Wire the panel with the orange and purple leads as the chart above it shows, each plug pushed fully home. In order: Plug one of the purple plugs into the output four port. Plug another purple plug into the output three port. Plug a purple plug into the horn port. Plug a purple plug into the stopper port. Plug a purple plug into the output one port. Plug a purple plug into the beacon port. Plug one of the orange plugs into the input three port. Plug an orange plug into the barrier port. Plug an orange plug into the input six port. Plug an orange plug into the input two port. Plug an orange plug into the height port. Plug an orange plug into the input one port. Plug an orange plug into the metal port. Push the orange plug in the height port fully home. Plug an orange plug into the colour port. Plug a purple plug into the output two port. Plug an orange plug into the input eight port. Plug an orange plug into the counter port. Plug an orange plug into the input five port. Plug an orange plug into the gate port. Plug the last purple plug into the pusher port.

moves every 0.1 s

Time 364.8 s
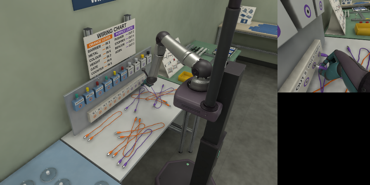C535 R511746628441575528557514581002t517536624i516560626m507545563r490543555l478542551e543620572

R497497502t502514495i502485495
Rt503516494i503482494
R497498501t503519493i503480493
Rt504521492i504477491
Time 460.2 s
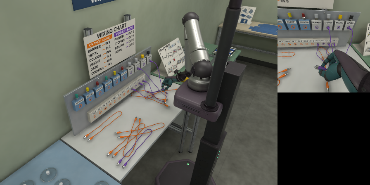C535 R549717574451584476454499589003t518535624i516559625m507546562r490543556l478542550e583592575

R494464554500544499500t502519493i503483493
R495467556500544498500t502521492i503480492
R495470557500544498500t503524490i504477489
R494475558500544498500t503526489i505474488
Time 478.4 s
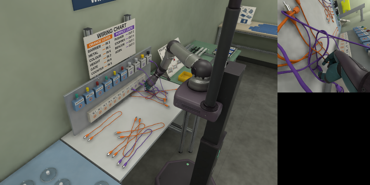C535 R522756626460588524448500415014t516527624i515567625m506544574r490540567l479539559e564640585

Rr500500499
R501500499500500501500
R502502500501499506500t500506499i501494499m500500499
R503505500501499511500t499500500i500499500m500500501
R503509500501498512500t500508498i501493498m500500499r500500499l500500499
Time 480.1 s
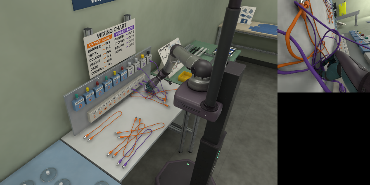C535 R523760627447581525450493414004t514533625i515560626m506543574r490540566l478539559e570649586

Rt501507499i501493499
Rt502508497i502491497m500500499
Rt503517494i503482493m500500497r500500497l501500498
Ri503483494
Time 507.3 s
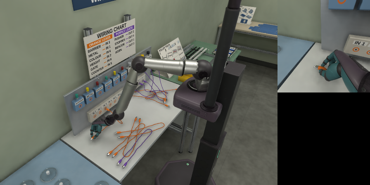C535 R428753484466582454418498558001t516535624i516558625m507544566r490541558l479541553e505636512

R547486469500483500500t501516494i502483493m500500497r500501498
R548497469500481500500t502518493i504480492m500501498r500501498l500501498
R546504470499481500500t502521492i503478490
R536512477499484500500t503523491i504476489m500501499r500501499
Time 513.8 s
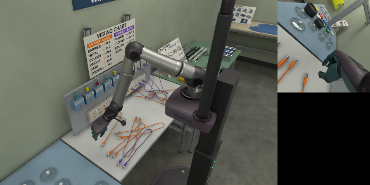C535 R440735467472595516439495421011t515528624i515565625m506544575r490540566l478539560e498604485

R510493513509464516500e500502512
R509495514506463515500e499506520
R508496515503462514500e498510522
R507497516501460511500
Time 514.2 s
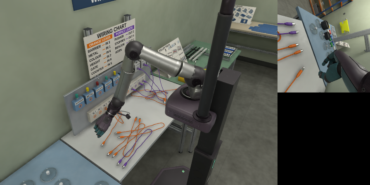C535 R442733471450586505480494402011t515528624i515565625m506544575r490540566l478539560e498605490

R507499517499459508500
R507502518499459505500
R507505519499459502500
R506508518498459501500
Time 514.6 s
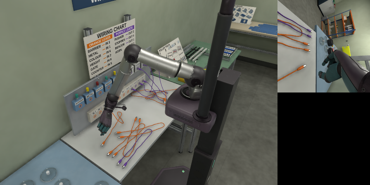C535 R444734476448583478529493405011t515528624i515565625m506544575r490540566l478539560e496611496

R505513517498459501500
R505522516498463501500
R504529513499469501500
R503530508499478500500
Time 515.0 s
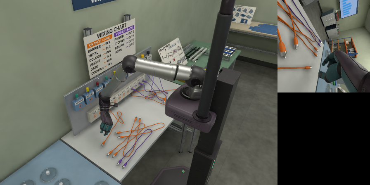C535 R445742480461582457566492425011t515528624i515565625m506544575r490540566l478539560e492627497

R502526504500487500500
R501516502500494500500
R501507501
hold
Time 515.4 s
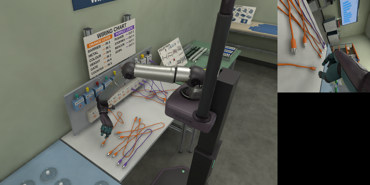C535 R445747481465582454572492431011t515528624i515565625m506544575r490540566l478539560e491637498

hold
R499508497
R497518494
R496527492
R496530492
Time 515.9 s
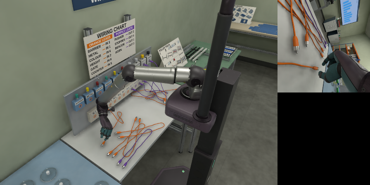C535 R444752479465582454572492431011t515528624i515565625m506544575r490540566l478539560e491643497

R498527495
R500523497
R501514499
hold
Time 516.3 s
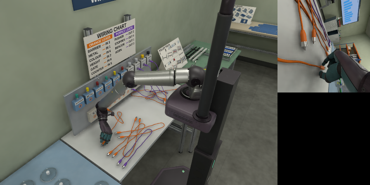C535 R443760478465582454572492431010t512529624i515565625m506544575r490540566l478539560e492652497

Rt503498501
R501503499t504498501
Rt505497501
Rt506496501
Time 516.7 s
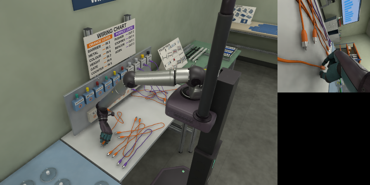C535 R443760478464582454572492431009t512530624i515565625m506544575r490540566l478539560e492652497

Rt504503501i500497500
hold
Rt503503501i500497501
Rt503504500i500496500
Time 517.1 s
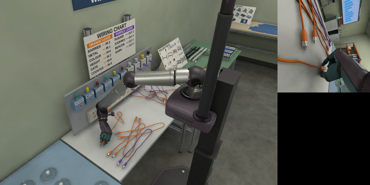C535 R443760478464581454572492431006t511532624i515563625m506544575r490540566l478539560e492652497

Rt504505500i501495500
Ri501494500
Rt504505499i501495499
Rt505514496i502486495m500499497r500500498l501500498
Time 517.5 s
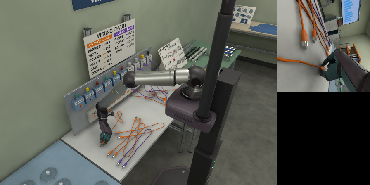C535 R443760478465581454572492431004t511533625i515560626m506544575r490540566l478539560e492652497

Rt506523491i504478490m500500497r500500497
Rt506525490i505475489m500500497l501500497
Rt506525490i505474489m500500497r500500497l501500497
Ri505475489m500500497r500500497
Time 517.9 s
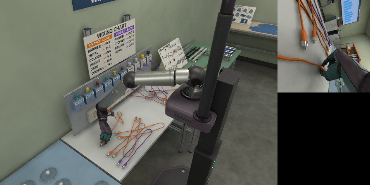C535 R443760477465581454572491431001t512536624i516559625m506544571r490540563l479539557e492652497

R502501500t506527489i506472487m500500497r500500497l500500498
R502491500t506529487i506471485m500500497r500500497l500500498
R503478500501501500500i506470485m500500497l500500498
R502461500500504500500t505526489i505473487m500500497r500501497l500501498
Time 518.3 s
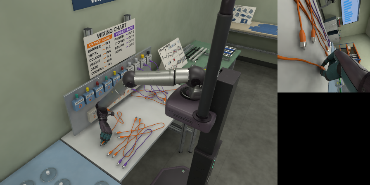C535 R443758477465582454571492431001t512536624i516559625m506544567r490540560l479539554e492649497

R501449500500510500500t504518493i503481492m500500497l500501498
R500445499499520500500t504513496i502486495m500500497r500501498l500501498
R498446498499531499500m500500497r500501498
R499450499498538499500m500501498l500501499
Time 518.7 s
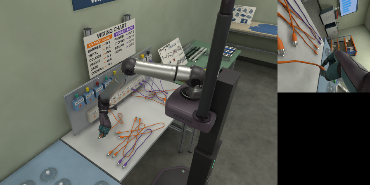C535 R442741477456581462556491418002t513535624i516559625m506544564r490541557l478541552e492627496

R501453501498542499500t502515495r500501499e519432511
R502455502498543500500e522437510
R502455501498543500500
R502455501498543500500t502516494i502484494r499502499
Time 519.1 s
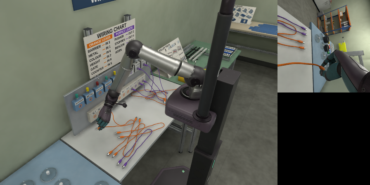C535 R441725479443581486509489401002t513535624i516559625m506545563r490542556l478541551e499605499

R501455501498543500500t502515495i502486495
R500456502498543500500
R499457503498543500500
R494461506498540501500t502518494i503483493
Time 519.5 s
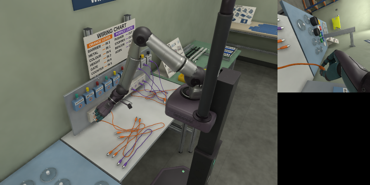C535 R441710480443581513460486410002t513535624i516559625m506545563r490543556l478541551e508587496

R488466511499535501500t503521493i504480492
R479476516500526501500t503523491i504477490
R473486519500517501500t503526489i504474488
R469495522t504524490i501476489
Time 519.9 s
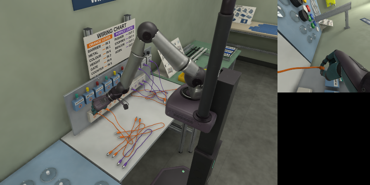C535 R435701485451581531431485429000t510536624i519558626m506545563r490543556l478541551e513581488

R469500522t505515495i499484494m500500499l500501499
R470502523500501501500t507512497i500486495
R473503522t508513496
R478504518l501500500
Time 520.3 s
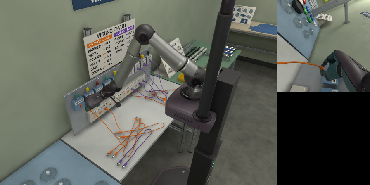C535 R424702493451581532429485431002t513535624i516559626m506545562r490543555l478542550e510585493

R483505513
R489502508t501514495m500500501
R493501506
R496499504
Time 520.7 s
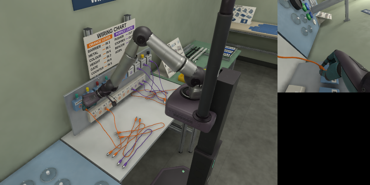C535 R419704496451581532429485431002t514535624i516559626m506545562r490543555l478542550e508589496

R498499503
hold
R500499501t500514495
hold
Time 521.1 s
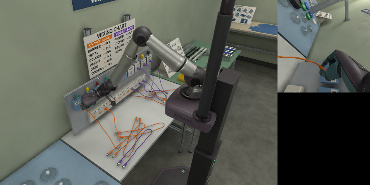C535 R418704497451581532429485431002t514535624i516559626m506545563r490543555l478542550e507589497

hold
hold
R500498502498497497500
R498496505496495495500
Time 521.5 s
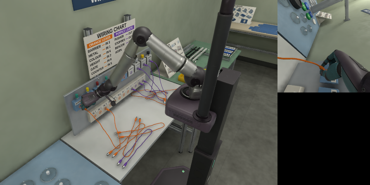C535 R418704497451582531430485430002t513535624i516559626m506545563r490543555l478542550e507589498

R496496509496495495500
R496497509t501517494i503482493
R496498506t501515495i503484494
R495498504t501514496i503485495
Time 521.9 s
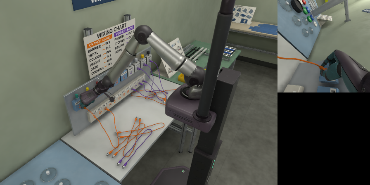C535 R416703499454585526432486428002t512535624i516559625m506545563r490543555l478542550e509591507

R495497505
R494496506t501517494i503483493
R495498507t501521492i502481492
R495500507t501524490i502479490
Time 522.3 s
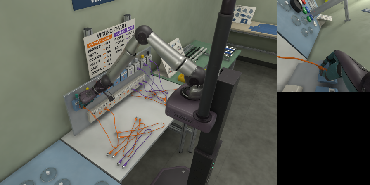C535 R414703500454585526432486428002t513534624i517557625m506545563r490543555l478542550e509592509

R494501507t501527488i503477489
R493500506t502530487i504474487
R494498505t502530486i500474486
R494496506
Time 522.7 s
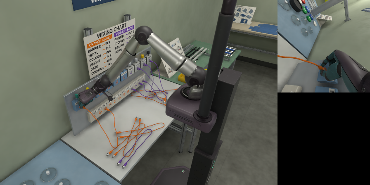C535 R413703501454585526432486428001t512535624i517556625m506545563r490543555l478542550e509593510

R496498507t504531486
R497499507
R497499506
R497499505
R499499503
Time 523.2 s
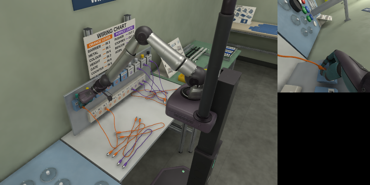C535 R413703501454585526433486428000t513536624i517557625m506545563r490543555l478542550e509593511

R501499502
R502499502
hold
hold
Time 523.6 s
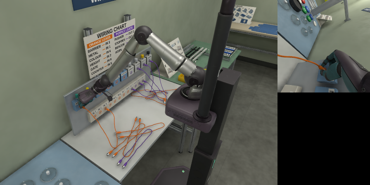C535 R413703501454585526432486428000t512536624i517557625m506545563r490543555l478542550e509592510

hold
R500497503500501500500
R499497503500502500500
R498498505
R498499506
